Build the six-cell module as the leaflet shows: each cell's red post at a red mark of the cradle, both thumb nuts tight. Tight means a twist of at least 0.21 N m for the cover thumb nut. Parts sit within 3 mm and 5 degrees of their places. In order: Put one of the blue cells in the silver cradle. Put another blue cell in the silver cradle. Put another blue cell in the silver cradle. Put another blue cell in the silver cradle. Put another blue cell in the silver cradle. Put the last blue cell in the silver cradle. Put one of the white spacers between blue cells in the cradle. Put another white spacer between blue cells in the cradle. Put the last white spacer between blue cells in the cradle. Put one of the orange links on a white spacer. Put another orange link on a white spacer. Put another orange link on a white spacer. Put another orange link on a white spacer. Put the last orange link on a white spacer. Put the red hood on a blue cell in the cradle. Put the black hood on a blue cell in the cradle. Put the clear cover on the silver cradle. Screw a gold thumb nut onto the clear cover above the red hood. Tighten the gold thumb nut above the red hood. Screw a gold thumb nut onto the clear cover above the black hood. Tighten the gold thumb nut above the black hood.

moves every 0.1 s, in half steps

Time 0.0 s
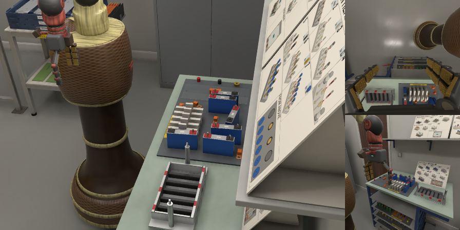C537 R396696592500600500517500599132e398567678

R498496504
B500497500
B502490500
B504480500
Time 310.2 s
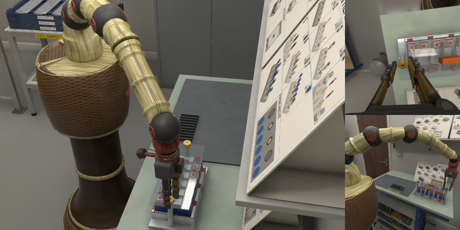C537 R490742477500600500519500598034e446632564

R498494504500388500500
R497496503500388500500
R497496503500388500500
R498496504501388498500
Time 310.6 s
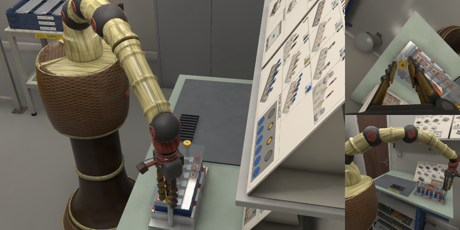C537 R490742477500600500443500582034e446632564

R498494504501390498500
R498496504500410500500
R498496504498434499500
R498496504498464499500
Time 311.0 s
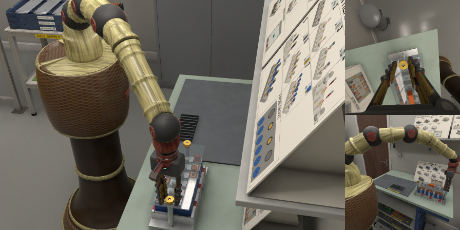C537 R490742477500600500407500537034e446632565

hold
hold
R498496504500500500481
hold
hold
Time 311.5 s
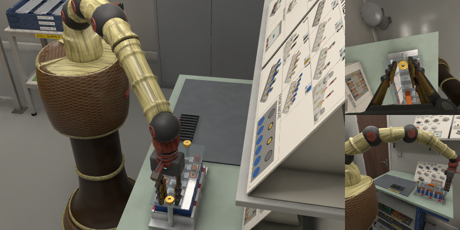C537 R490742477500600500406500535034e446632565

hold
hold
hold
hold
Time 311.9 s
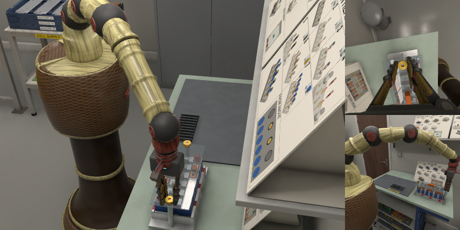C537 R490742477500600500406500535025e446632565

hold
hold
hold
R498494504500518500500
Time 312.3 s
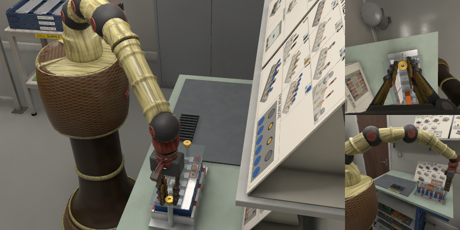C537 R490742477500600500406500535025e446632565

R498494504500538500500
R498494504500570500500
R500494504500596500500
R500494504498610499500
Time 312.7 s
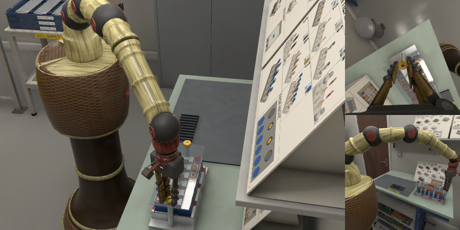C537 R490742477500600500431500572024e446632564

R500494504498612499500
R500494504498614499500
R501494503498614499500
R501494503498614499500
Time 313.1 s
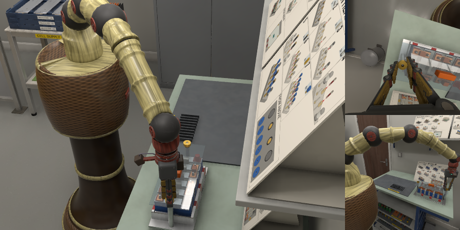C537 R490743477499600500504500600024e446632565

R501494503498614499500
R501494503498614499500
R501494503498614499500
R501494503498614499500
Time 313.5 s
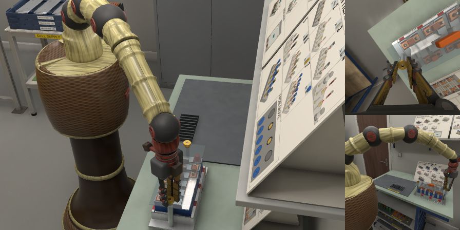C537 R490743477500600500574500567024e446632564

R501494503498614499500
R501494503498612499500
R502494501497612501500
R500494500497614501500
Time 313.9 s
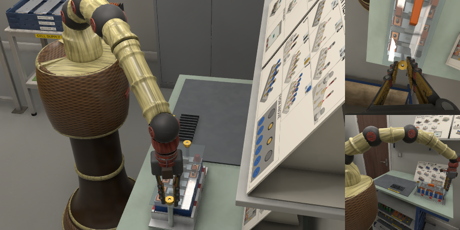C537 R490743477500600501600500493024e446632564

R500494500497614501500
R500494500498614499500
R500494500498614499500
R499492502498614499500
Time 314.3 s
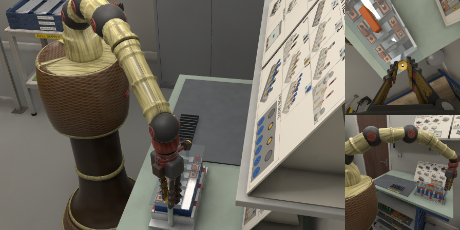C537 R490743477500600500564500423024e446633564

R499492502497614501500
R499492502499614502500
R499492502498612499500
R497492501498612499500
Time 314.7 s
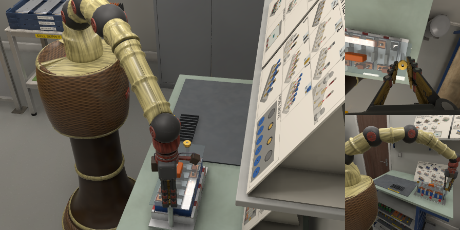C537 R490743477500600500489500401024e446632565

R497492501498608499500
R497492501498590499500
R498492504500566500510
R498492504500536500500
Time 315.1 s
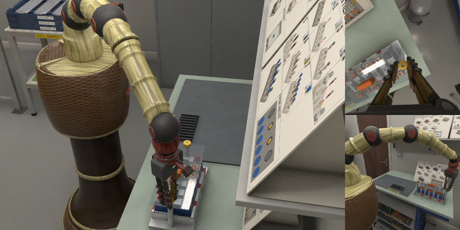C537 R490743477500600500431500427024e446632564

hold
R498492504498502499500
hold
hold
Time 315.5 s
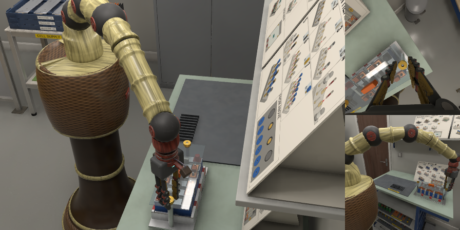C537 R490742477500600499427500432035e446631565

R496500505500496500500
R497500501500484500500
R497500503500464500500
R498498504500434500500
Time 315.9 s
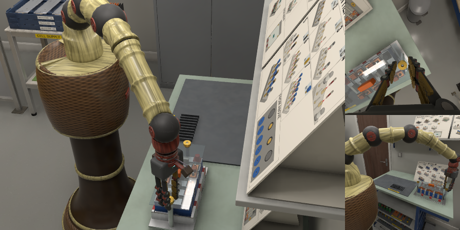C537 R490743477500600500436500423035e446632564

R498494504500406500500
R498494504500394500500
R498496505500392500500
R498496505500390500500
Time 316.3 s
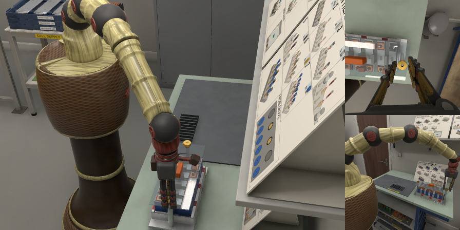C537 R490743477500600500501500400035e446632565

R497496503500390500500
R497496503500390500500
R497496503500392500500
R498494504500392500500
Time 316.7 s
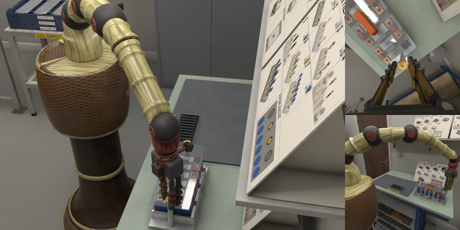C537 R490743477500600500572500430035e446632565

R498496504500390500500
R498496504500390500500
R497496503500390500500
R497496503500392500500
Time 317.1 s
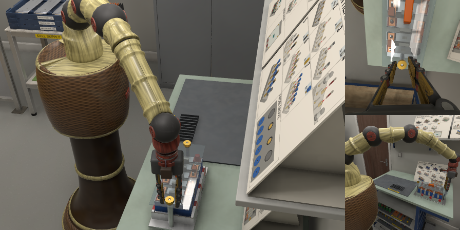C537 R490743477500600500600500501035e446632565

R498496504500392500500
R498496504500390500500
R498494504500390500500
R497496503500392500500
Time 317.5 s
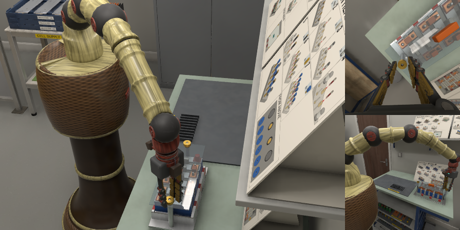C537 R490743477500600500570500571035e446632565

R498496504500392500500
R498496504500390500500
R498494504500390500500
R497496503500390500500
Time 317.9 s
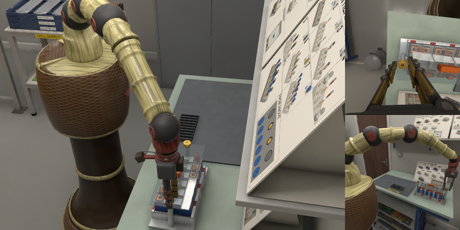C537 R490743477500600500500500600035e446632565

R497496503500392500500
R498496504500392500500
R498494504500390500500
R498496504500390500500
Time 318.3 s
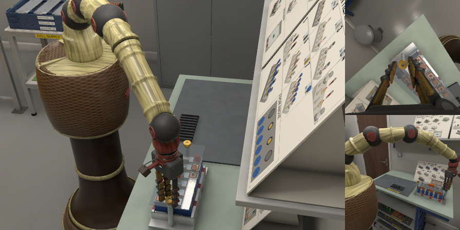C537 R490743477500600500429500571035e446632565

R498496504500394500500
R498496504500412500500
R498494504500436500500
R497494503501464498500
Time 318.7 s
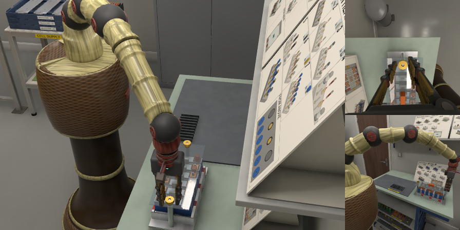C537 R490743477499600500401499515035e446632565

hold
hold
R498496504498502499480
hold
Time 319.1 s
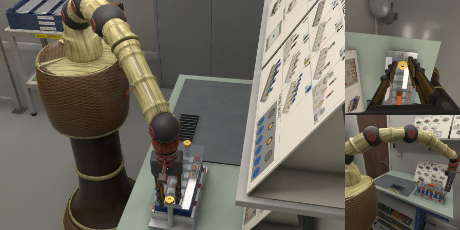C537 R490743477500600500400500509035e446632564

R498496504500500500500
hold
hold
hold
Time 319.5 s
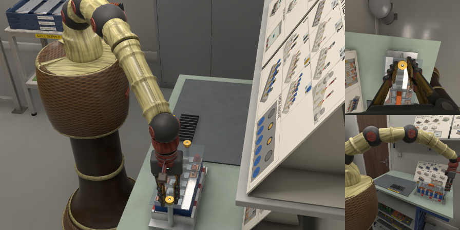C537 R490742477500600500400500509025e446632564

hold
hold
hold
hold
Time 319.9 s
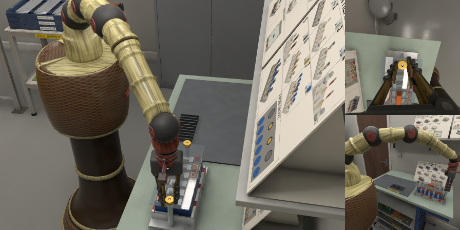C537 R490742477500600500400500509025e446632564

R500496504500516500500
R500496504500538500500
R500496504498566499500
R500496504498590499500
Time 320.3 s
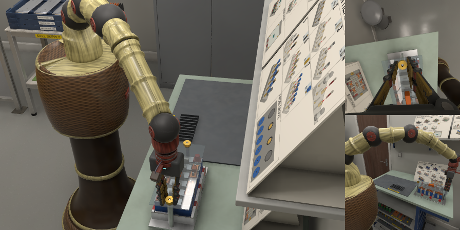C537 R490743477500600500409500541025e446632564

R500496504500604500500
R501496503500606500500
R501496503500606500500
R501496503500606500500
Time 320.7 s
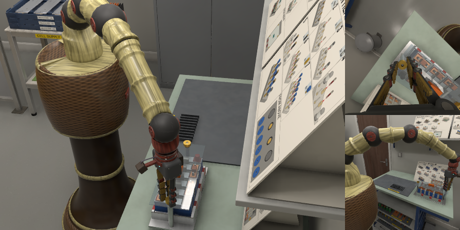C537 R490743477500600500462500592025e446632564

R501496503500608500500
R501496503500608500500
R501496503500606500500
R501496503498606499500
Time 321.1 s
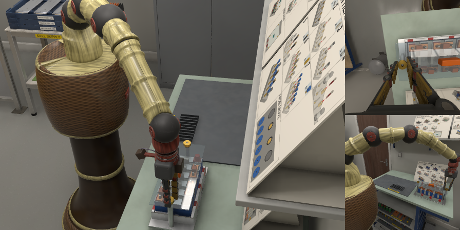C537 R490743477500600500535500594025e446633564

R501496503498608499500
R501496503498608499500
R499496502498606499500
R499496502498606499500
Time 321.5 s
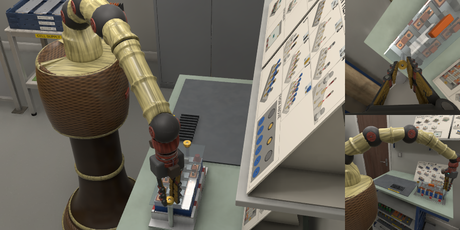C537 R490743477500600500590500544025e446633564

R499496502498606499500
R499496502497608501500
R499494502497608501500
R499494502497606501500
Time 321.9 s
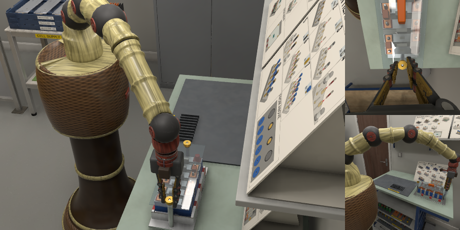C537 R490743477500600500595500470025e446632564

R499494502498606499500
R499494502498604499500
R499494502500586500500
R499494502500568500500
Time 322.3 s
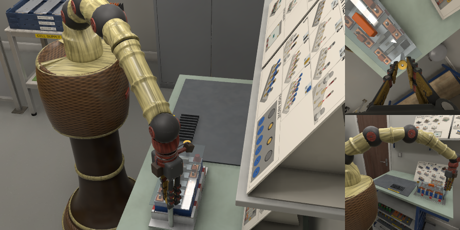C537 R490743477500600500557500418025e446632564

R499494502500558500500
R499494502499556502500
R499494502499556502500
R499494502498558499500
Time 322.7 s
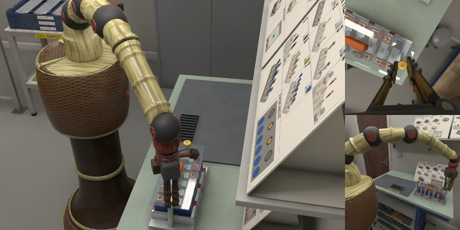C537 R490743477499600500522501402025e446633564

R499494502498558499500
R499494502498558499500
R497494501500558500500
R499492502498554499500
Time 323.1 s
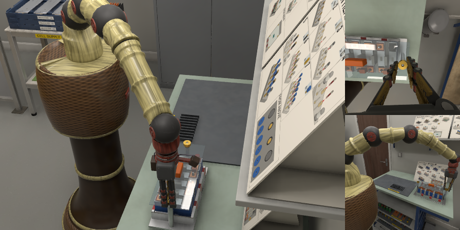C537 R490743477500600500482500402025e446633564

R499492502498536499500
hold
hold
hold
hold
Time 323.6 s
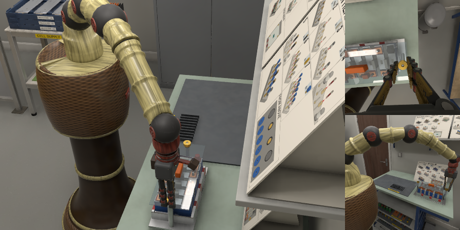C537 R490743477500600500472500404025e446632565

R497492501500516500500
R497492501500530500500
R497492501498538499500
R497492503498536499500
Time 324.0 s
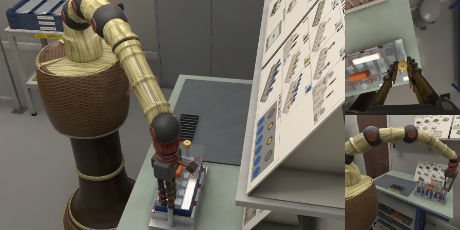C537 R490743477500600500454500411025e446632564

R497492503500524500500
hold
hold
R496492505500516500500
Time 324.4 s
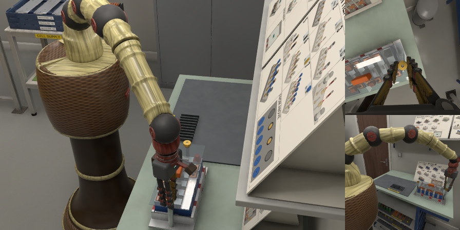C537 R490743477500600500448500415025e446632564

R496492505500532500500
R496492505500540500500
R496492505500538500500
R498492504500526500500
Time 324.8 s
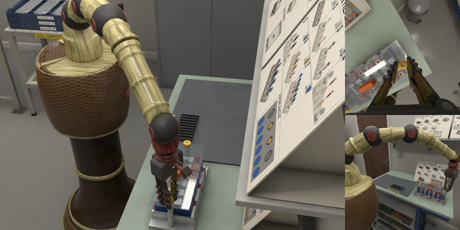C537 R490743477500600500429500430025e446632564

hold
hold
hold
R499492502498500499515
hold
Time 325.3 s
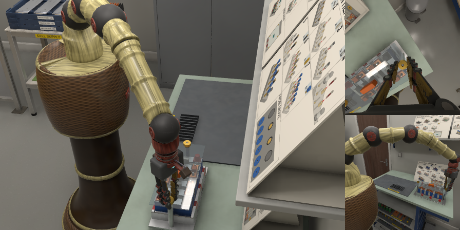C537 R490743477500600500427500431025e446632564

hold
hold
hold
hold
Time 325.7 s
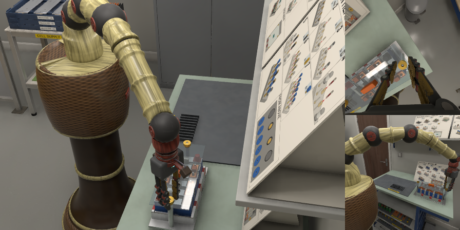C537 R490742477500600500427500431038e446632565

hold
hold
hold
hold
R497484503
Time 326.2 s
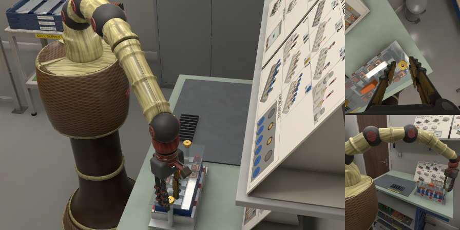C537 R490743477500600500427500431040e446632565

R497468503500500500540
R497436503500500500540
R497412507500500500540
R490392522500500500540
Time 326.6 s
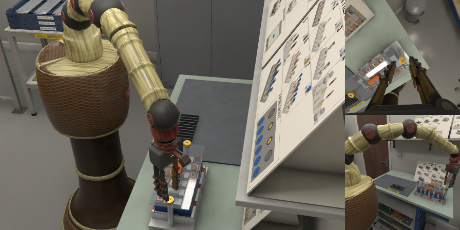C537 R490729478500600500427500431040e445625566

R478396545500500500540
R463418569500500500540
R455446589502500501540
R451476597502500501540
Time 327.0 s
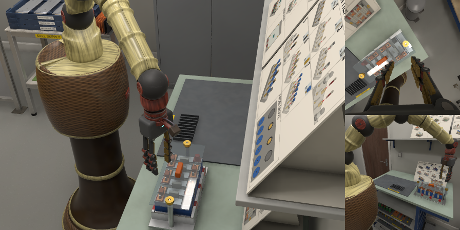C537 R482715492501600499427500431056e440604577

R455490589502500501540
R467498566502500501540
R481498540
R490498518
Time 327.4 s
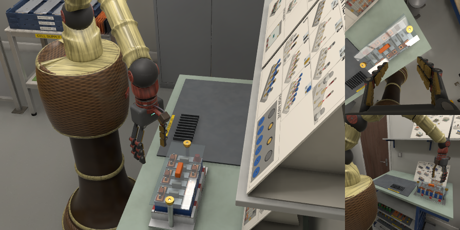C537 R477715504501600499427500431091e435594586

hold
hold
hold
hold
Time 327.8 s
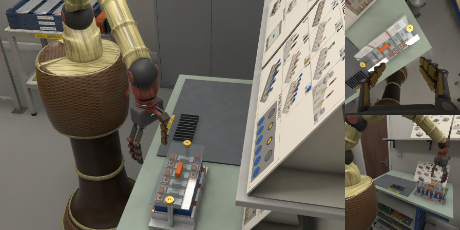C537 R476715504500600500427500431100e435594586

hold
R498496504
hold
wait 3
R497496501
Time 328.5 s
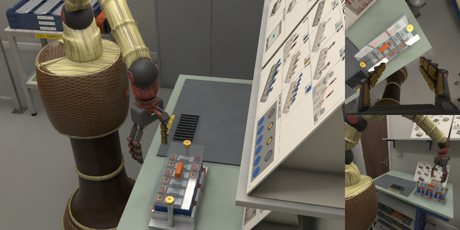C537 R476715504500600500427500431100e435594586

hold
hold
hold
hold
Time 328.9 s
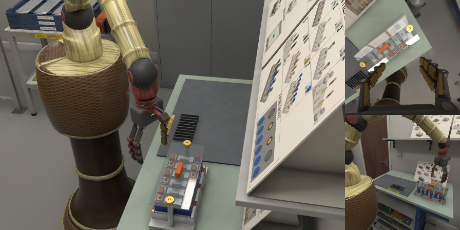C537 R476715504500600500427500431100e435594586

hold
hold
hold
hold
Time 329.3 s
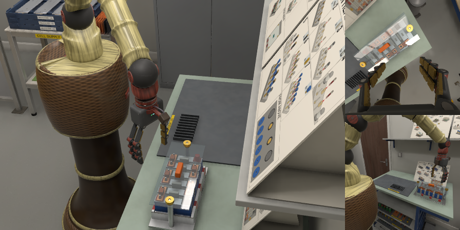C537 R476715504500600500427500431100e435594586

done
